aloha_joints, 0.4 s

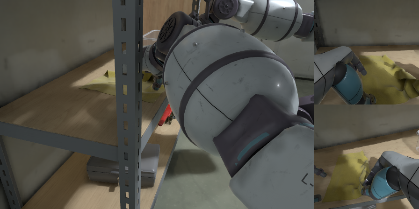R joints 11 30 5 130 36 -56 51, 516 -241 518, 10 62 -78, 92 -35 -16, 0, tips 22 50 154, 25 66 156, 9 56 78. L joints 50 34 -56 122 -1 -53 85, 561 -76 506, 8 -59 -80, -100 -5 -6, 38, tips 21 -18 153, 21 -98 155, 9 -54 93. Torso joints 228. Camera 359 517 757, 22 -86 -45, -96 -27 4
[0.871, 0.587, -0.979, 2.132, -0.021, -0.920, 1.489, 0.32, 0.021, -0.018, 0.153, 0.021, -0.098, 0.155, 0.009, -0.054, 0.093, 0.191, 0.532, 0.085, 2.274, 0.632, -0.982, 0.896, 0.00, 0.022, 0.050, 0.154, 0.025, 0.066, 0.156, 0.009, 0.056, 0.078, 0.228]

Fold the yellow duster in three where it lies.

[0.871, 0.588, -0.979, 2.132, -0.021, -0.919, 1.489, 0.32, 0.021, -0.018, 0.153, 0.021, -0.098, 0.155, 0.009, -0.054, 0.093, 0.346, 0.564, -0.085, 2.285, 0.492, -1.224, 0.913, 0.00, 0.023, 0.068, 0.147, 0.028, 0.048, 0.149, 0.009, 0.055, 0.078, 0.228]
